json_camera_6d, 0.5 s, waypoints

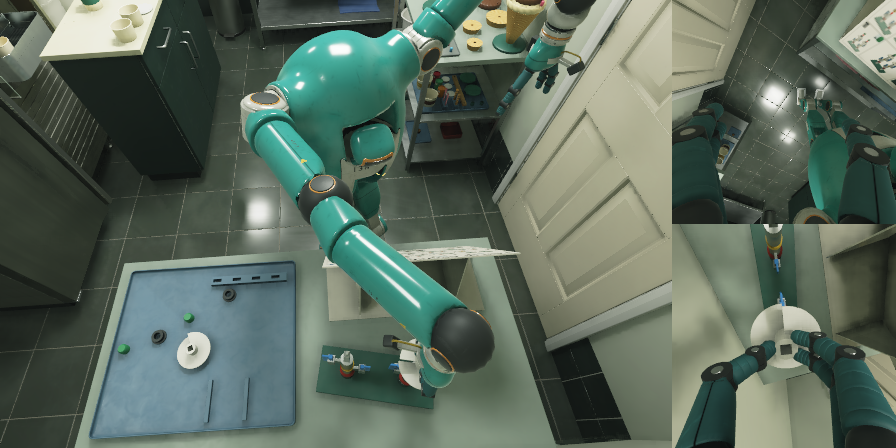R 158 245 614, 5 47 88, 17 -88 45, 15, tips 0 -16 145, 12 15 146, -12 17 146. L 453 -307 842, 3 52 86, -83 49 -26, 126, tips 0 75 145, 12 -74 147, -12 -74 147. Base. Camera 939, -3 -51 -86
{"right": {"position": [0.158, 0.245, 0.614], "rotation": [-0.983, -0.132, 0.124, 0.174, -0.875, 0.451], "gripper": 0.015, "thumb": [0.000, -0.016, 0.145], "index": [0.012, 0.015, 0.146], "middle": [-0.012, 0.017, 0.146]}, "left": {"position": [0.453, -0.307, 0.842], "rotation": [0.554, 0.704, -0.445, -0.832, 0.488, -0.263], "gripper": 0.126, "thumb": [0.000, 0.075, 0.145], "index": [0.012, -0.074, 0.147], "middle": [-0.012, -0.074, 0.147]}, "base": [0.000, 0.000, 0.000]}

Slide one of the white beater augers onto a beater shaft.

{"right": {"position": [0.157, 0.246, 0.617], "rotation": [-0.984, -0.131, 0.121, 0.172, -0.877, 0.448], "gripper": 0.002, "thumb": [0.000, 0.002, 0.136], "index": [0.012, 0.001, 0.141], "middle": [-0.012, 0.000, 0.139]}, "left": {"position": [0.453, -0.307, 0.842], "rotation": [0.554, 0.704, -0.445, -0.832, 0.488, -0.263], "gripper": 0.126, "thumb": [0.000, 0.075, 0.145], "index": [0.012, -0.074, 0.147], "middle": [-0.012, -0.074, 0.147]}, "base": [0.000, 0.000, 0.000]}
